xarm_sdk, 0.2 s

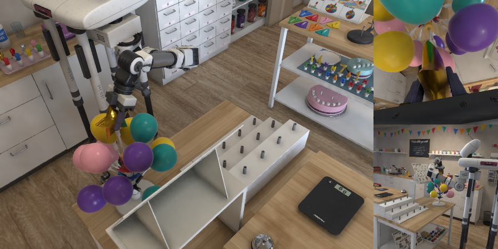R 600 -407 1250, -8 -50 -86, 98 -18 1, 41. Base. Camera 1327 -838 2004, -48 53 -70, 77 63 -5
arm.set_servo_cartesian([599.7, -406.8, 1250.3, 179.4, 30.3, 79.6])
arm.set_gripper_position(317)
base.move(0.0, 0.0, 0.0)

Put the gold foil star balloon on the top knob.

arm.set_servo_cartesian([600.7, -407.0, 1248.3, 179.4, 30.3, 79.1])
arm.set_gripper_position(510)
base.move(0.0, 0.1, 0.0)
